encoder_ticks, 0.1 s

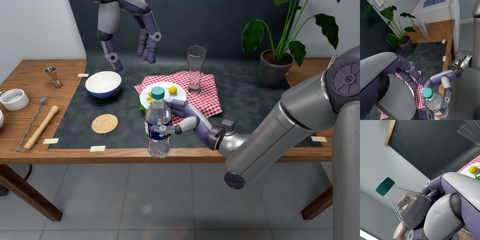R joints -19 46 137 -41 -74 78, 459 104 211, -15 99 0, 99 15 0, 60, tips 17 17 137, 26 93 138, 6 93 138, -16 94 133. L joints -25 14 75 3 75 -21, 435 128 404, -21 -5 -98, -67 73 10, 52, tips 17 -17 137, 26 -85 138, 5 -86 138, -15 -86 134. Camera 74 13 635, 67 5 -74, 7 -100 -1
1837,2572,3602,1583,1202,2940,60,17,17,137,26,93,138,6,93,138,-16,94,133,1761,2206,2902,2080,2896,1808,52,17,-17,137,26,-85,138,5,-86,138,-15,-86,134

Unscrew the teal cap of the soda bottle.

1851,2579,3617,1559,1186,2922,45,22,53,128,25,73,136,5,80,136,-17,89,133,1783,2244,2866,2139,2927,1627,52,17,-17,137,26,-85,138,5,-85,138,-15,-86,134
